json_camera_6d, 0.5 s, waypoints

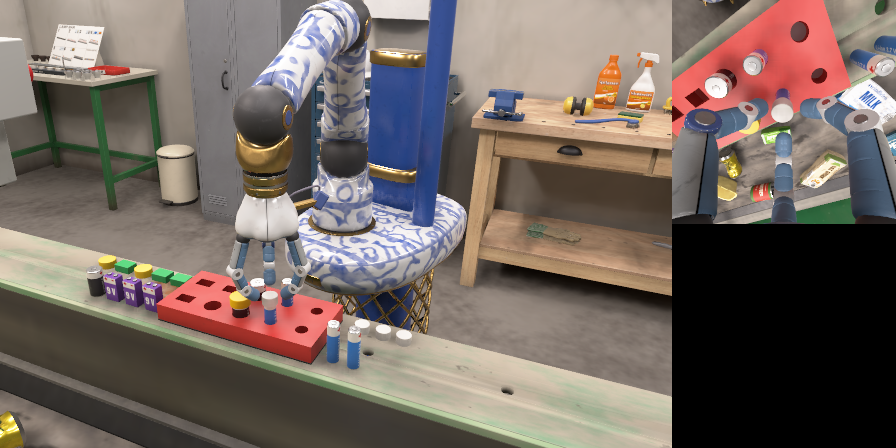R -97 90 778, -2 91 42, 13 41 -90, 36, tips 0 -26 147, 22 13 146, -22 13 146. Base. Camera 492, 2 -91 -40
{"arm": {"position": [-0.097, 0.090, 0.778], "rotation": [0.992, -0.037, 0.122, 0.126, 0.414, -0.901], "gripper": 0.036, "thumb": [0.000, -0.026, 0.147], "index": [0.022, 0.013, 0.146], "middle": [-0.022, 0.013, 0.146]}, "base": [0.000, 0.000, 0.000]}

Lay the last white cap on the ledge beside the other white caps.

{"arm": {"position": [-0.097, 0.103, 0.783], "rotation": [0.992, -0.036, 0.123, 0.127, 0.415, -0.901], "gripper": 0.024, "thumb": [0.000, -0.017, 0.147], "index": [0.016, 0.009, 0.147], "middle": [-0.016, 0.010, 0.147]}, "base": [0.000, 0.000, -0.001]}
